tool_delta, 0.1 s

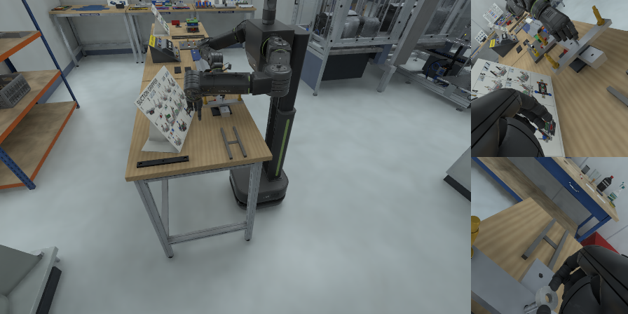R -62 586 1143, 1 100 0, 24 0 -97, 10, tips 14 23 91, 15 53 91, 5 38 54, -8 35 48, -18 35 43. L -148 503 829, 0 100 0, 23 0 -97, 64, tips 12 -1 105, 17 -77 105, 4 -77 105, -11 -78 102, -23 -79 90. Base. Camera 1595, 1 67 74, 100 -2 0

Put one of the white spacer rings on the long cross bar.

R500500505500500500490t500502499i501495498m500500500r500499501l500500500 L500500500500500500500t500500500i500500500m500500500r500500500l500501501 B500500500
